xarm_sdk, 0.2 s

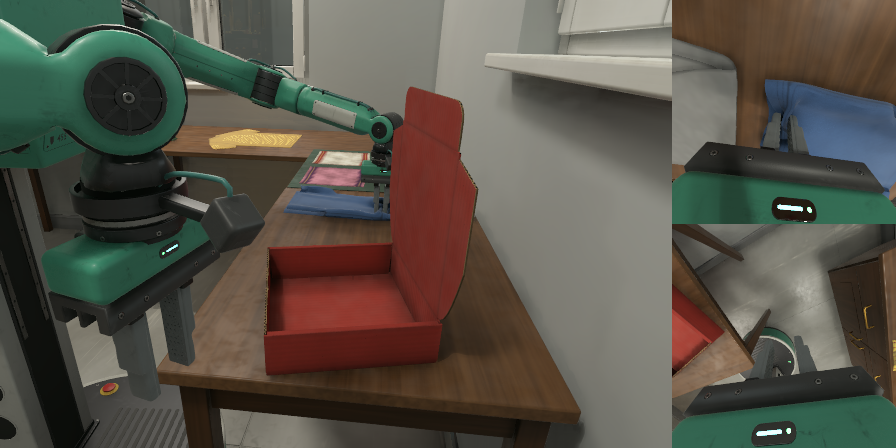R 419 -450 170, 1 0 -100, -34 -94 0, 30. L 667 329 18, -1 0 -100, -100 10 1, 11. Base. Camera 554 -713 404, 0 92 -39, 100 1 2
right.set_servo_cartesian([418.9, -449.6, 169.9, -179.7, -0.2, -19.9])
right.set_gripper_position(234)
left.set_servo_cartesian([666.9, 328.7, 17.7, 179.5, 0.0, -95.6])
left.set_gripper_position(88)
base.move(0.0, 0.0, 0.0)

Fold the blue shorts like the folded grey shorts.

right.set_servo_cartesian([419.2, -449.3, 170.0, -179.7, -0.2, -19.9])
left.set_servo_cartesian([663.4, 330.3, 13.9, 179.4, 0.0, -95.5])
left.set_gripper_position(44)
base.move(0.0, -0.2, 0.0)
